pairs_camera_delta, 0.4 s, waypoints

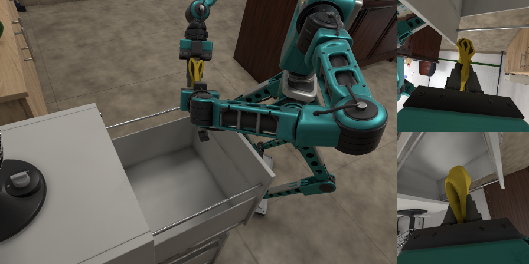R -13 -147 845, -5 100 6, 99 4 11, 18. L -8 -113 812, -10 -32 94, -99 -4 -12, 15. Camera 1326, 11 -66 -74

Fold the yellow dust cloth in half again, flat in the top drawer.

R: position x=+0 y=+0 z=-4 rotation rx=-4.8 ry=-0.1 rz=-0.6 grip=+18 | L: position x=+0 y=-2 z=-7 rotation rx=-4.8 ry=+0.0 rz=-0.3 grip=-2
